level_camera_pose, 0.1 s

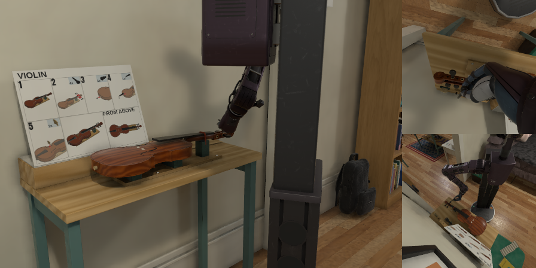R 91 302 1371, -25 11 96, -19 97 -16, 3, tips 12 31 104, 20 46 105, 5 47 105, -9 36 47, -18 35 43. Base. Camera 1248, 0 24 97, 100 1 0
R523576593475511596481597484003t500500500i500500500m500500500r500500500l500500500 B500500500

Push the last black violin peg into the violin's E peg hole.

R526584592460505591498600494000t501515495i498493497m499493497r500499500
